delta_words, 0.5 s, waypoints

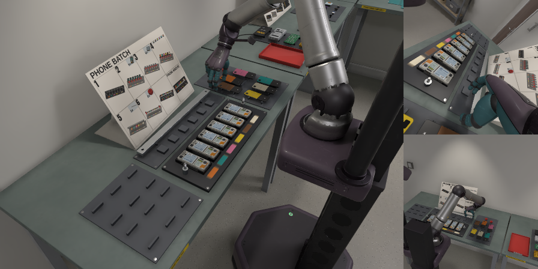R 75 667 1067, 2 100 4, -56 5 -83, 58, tips 15 12 125, 23 87 126, 6 84 125, -10 40 65, -21 39 59. Camera 737, 0 67 75, 100 0 0

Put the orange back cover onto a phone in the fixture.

R right 31 down 1 away 114 tipaway 1 cw 1 close 8t500507500i500493500m500495500r500500500l500500501
